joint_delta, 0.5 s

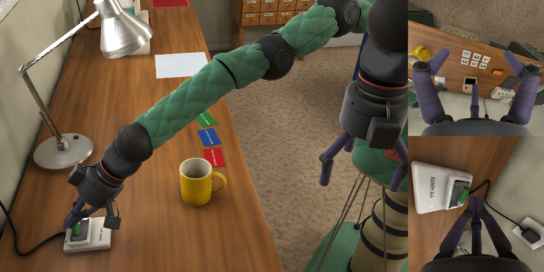R joints 26 74 15 16 -43 28 75, 808 -556 64, 55 -39 -74, 83 31 45, 2. L joints -28 45 6 72 -19 68 37, 576 -70 305, 0 0 -100, 0 100 0, 102. Torso joints 280. Camera 1062 11 704, -63 -49 -60, -61 79 -1

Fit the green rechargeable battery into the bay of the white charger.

R497506497496480502519498 L500500500500500501500500
